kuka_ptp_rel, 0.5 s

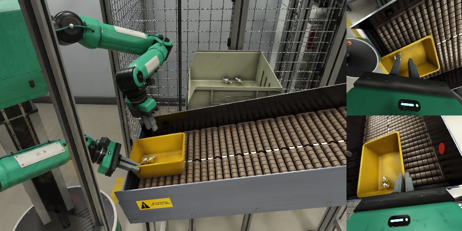R joints 66 1 -113 98 -2 -51 -83, 463 245 914, 53 67 -52, 72 -68 -14, 7. L joints 20 68 -36 137 -130 100 154, 400 368 996, 18 22 -96, 97 15 21, 22. Torso joints 755. Camera 1041 -60 1568, -63 53 -56, 65 76 -2

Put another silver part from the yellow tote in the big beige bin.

R: GRIP(0.0)
L: PTP_REL {A1 -4.05, A2 -4.15, A3 -2.70, A4 -4.17, A5 -5.21, A6 -5.06, A7 2.33}
